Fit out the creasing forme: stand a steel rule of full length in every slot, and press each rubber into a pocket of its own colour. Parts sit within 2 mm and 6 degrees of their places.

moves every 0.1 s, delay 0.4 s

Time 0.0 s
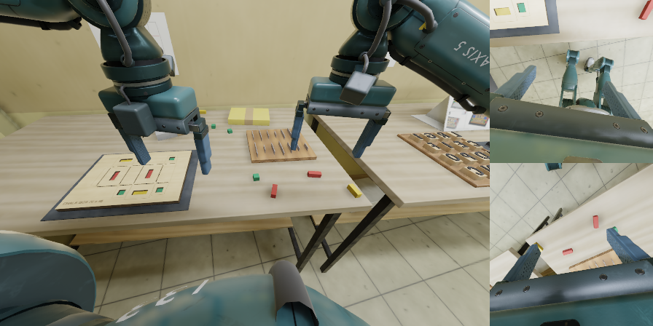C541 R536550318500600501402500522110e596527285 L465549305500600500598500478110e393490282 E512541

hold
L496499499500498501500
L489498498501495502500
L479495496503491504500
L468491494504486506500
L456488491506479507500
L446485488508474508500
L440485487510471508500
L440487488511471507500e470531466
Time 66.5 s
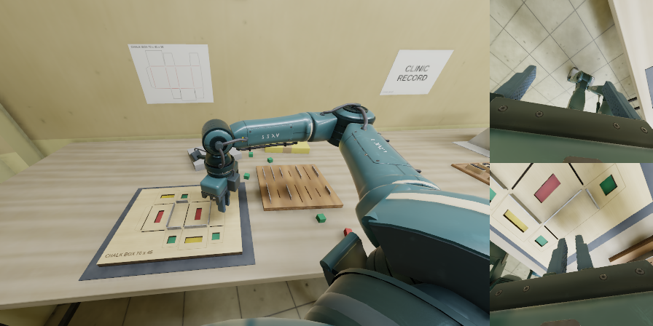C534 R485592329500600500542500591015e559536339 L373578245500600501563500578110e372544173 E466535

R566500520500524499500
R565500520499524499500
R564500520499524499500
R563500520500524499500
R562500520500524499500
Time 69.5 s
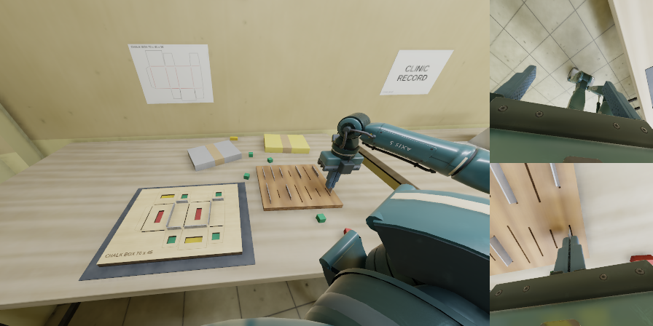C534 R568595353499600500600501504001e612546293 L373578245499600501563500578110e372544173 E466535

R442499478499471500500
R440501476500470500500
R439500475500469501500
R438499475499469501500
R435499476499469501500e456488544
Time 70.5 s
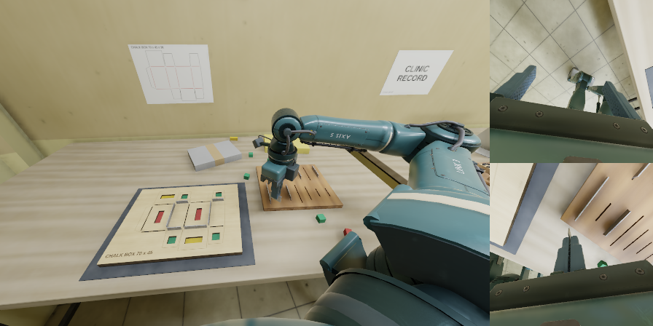C534 R515588334501600499557500582001e592540322 L373578245499600501563500578110e372545173 E466535

R453510484499477501500
R467510490499483501500
R480509495500490501500
R492507498
R498505500500499500500
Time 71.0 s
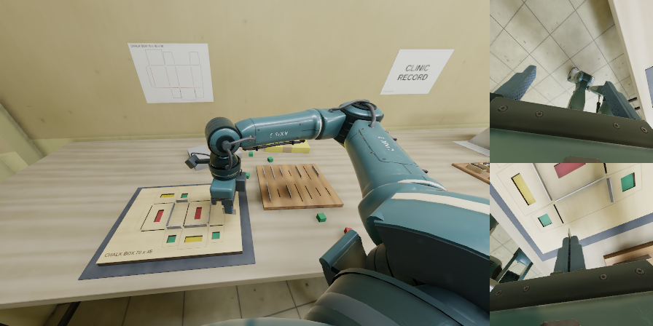C534 R484589322501600500506500600001e558534340 L373577245499600501563500578110e372544173 E466535

R501503501
hold
R500500500
hold
hold
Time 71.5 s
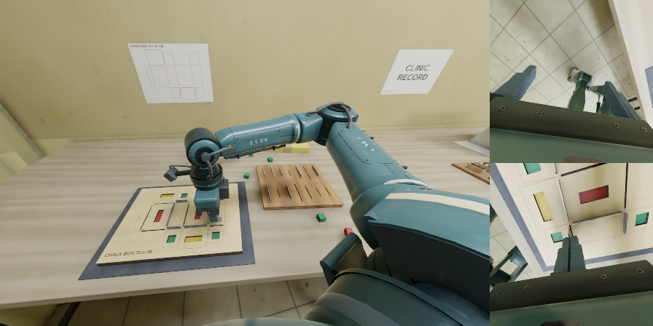C534 R476593320501600500493500600001e547536342 L373577245499600501563500578110e372544173 E466535

R500502500
R500504501
R501505501
R501505500
R500505500
R500505500
R500505500
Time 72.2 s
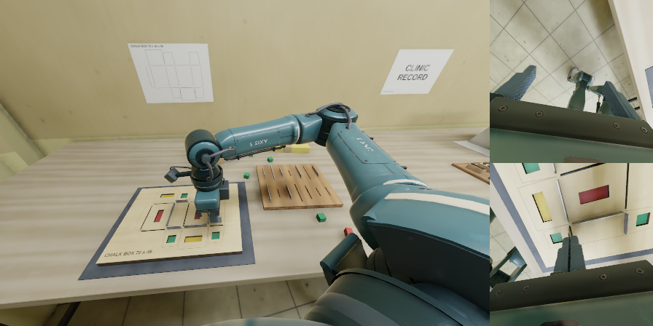C534 R476594320501600500493500600001e547536342 L373577245500600501563500578110e372544173 E466535

R500505500
R500505501
R500505501
R500506500
R500507500500500500500
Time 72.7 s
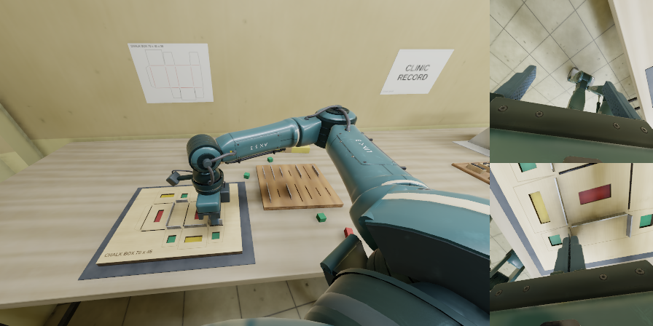C534 R476597320501600500493500600001e547538342 L373577245500600501563500578110e372544173 E466535

R500505500
R499505500
hold
hold
hold
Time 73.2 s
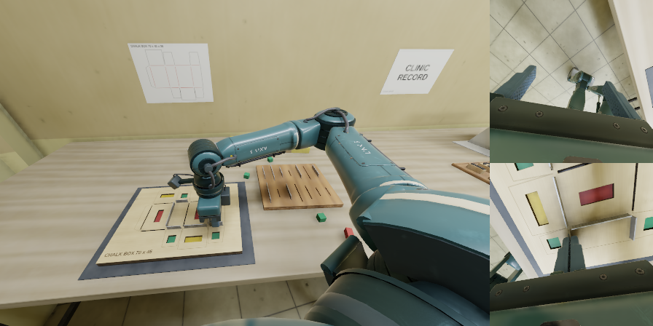C534 R476599320501600500493500600001e547539342 L373577245500600501563500578110e372544173 E466535

R500500500
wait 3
R500500500500500500514
R500500500500500500511
hold
hold
R499497500
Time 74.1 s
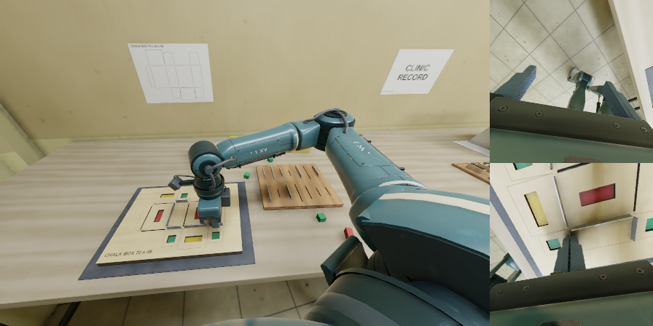C534 R476600320501600500493500600001e547539342 L373577245500600501563500578110e372544173 E466535

R499489500
R502483502500502500503
R508482505500506500500
R516485509500512500500
R528490516500521500500
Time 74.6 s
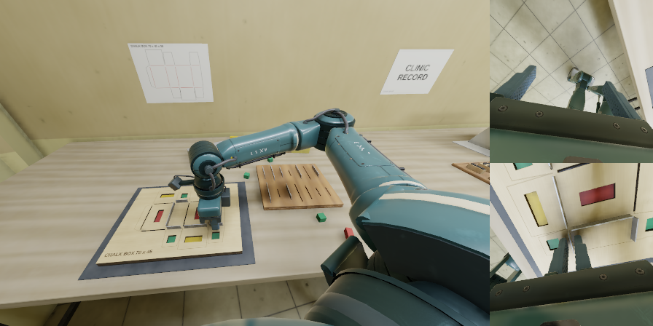C534 R476600320501600500493500600012e547539342 L373577245500600501563500578110e372544173 E466535

R539495522500530500500
R550497528500538500500
R556498530500542500500
R556500530500544500500
R556501530500544499500
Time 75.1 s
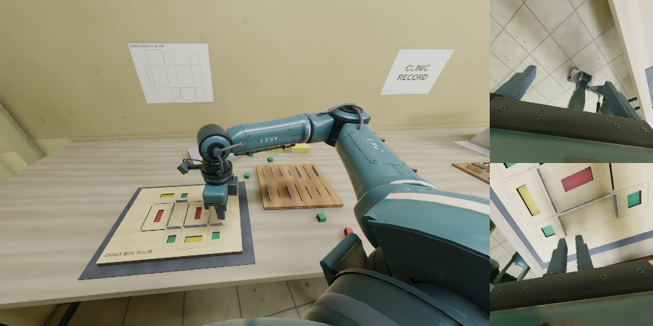C534 R483592324501600500511500599015e556536340 L373577245500600501563500578110e372544173 E466535

R555499531500544499500
R552498531500542499500
R546500527500537499500
R536502520500529499500
R524503513501520500500
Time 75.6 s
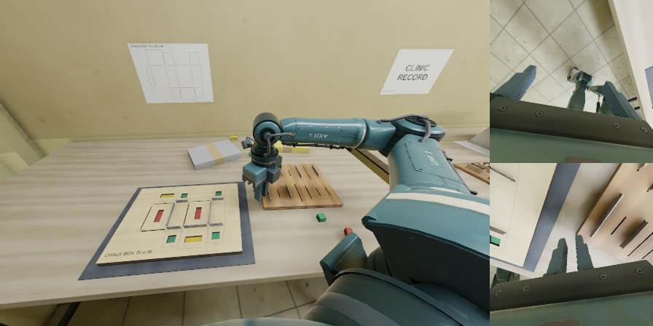C534 R511591339500600499577501564015e585539328 L373577245500600501563500578110e372544173 E466535

R514504508501511500500
R506503504
R501501501500501499500
hold
R500500500500500500500
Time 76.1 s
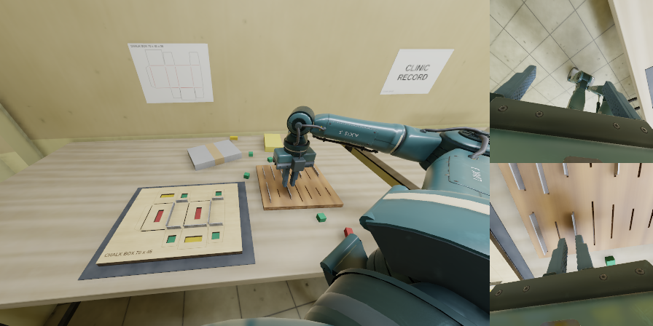C534 R532591351499600499600501508015e598542316 L373577245500600501563500578110e372544173 E466535

R500502500
R500507499
R500512499
R500514500
R500514500
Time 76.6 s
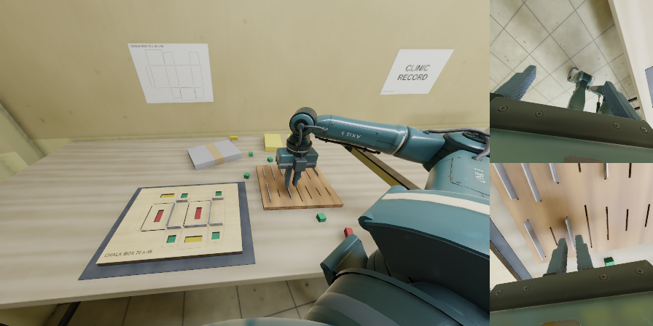C534 R534592352500600500600500504015e599542315 L373577245500600501563500578110e372544173 E466535

R499511500
R499508501500500500485
hold
hold
hold
